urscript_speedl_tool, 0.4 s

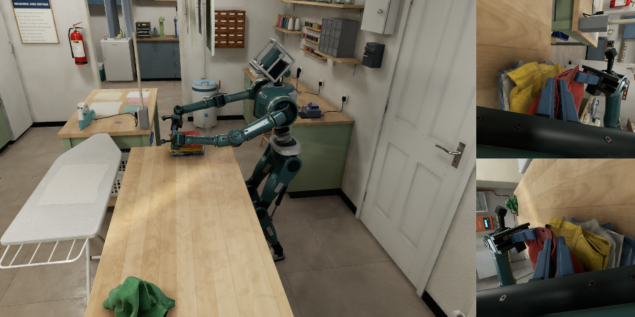R -392 809 1895, -4 44 -90, -26 86 43, 6. L -373 810 1787, -36 44 82, 9 -86 50, 6. Base. Camera 1790, 1 46 89, 100 -2 0

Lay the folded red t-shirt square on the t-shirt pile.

speedl(in_tool([0.000, 0.000, 0.000, 0.00, -0.02, -0.02]), a=5) # right
rq_move(210) # right
speedl(in_tool([0.000, 0.000, 0.000, 0.00, 0.00, 0.01]), a=5) # left
rq_move(214) # left
set_base([0.000, 0.000, 0.000])
